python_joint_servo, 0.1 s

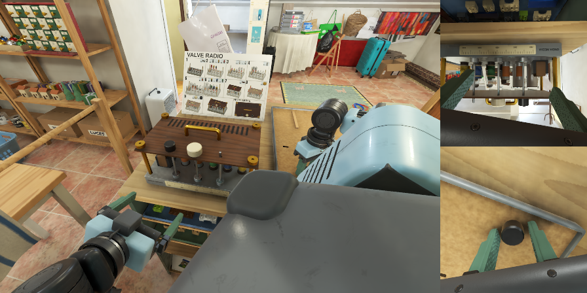R joints -47 47 73 127 78 -93 25, 170 -572 873, 0 0 -100, 51 86 0, 42. L joints 107 15 -98 117 -156 40 -130, 411 -169 954, 33 -83 -45, 94 26 20, 110. Torso joints 408. Base. Head -55 40. Camera 162 -70 1323, 44 -63 -64, -82 -57 0
right.servo_j([-0.815, 0.812, 1.273, 2.209, 1.360, -1.621, 0.438])
right.gripper.move(0.042)
left.servo_j([1.869, 0.254, -1.710, 2.044, -2.721, 0.702, -2.270])
left.gripper.move(0.110)
torso.move(0.408)
base.move(0.000, 0.000, 0.000)
head.move(-0.960, 0.697)

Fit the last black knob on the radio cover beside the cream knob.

right.gripper.move(0.034)
head.move(-0.958, 0.697)
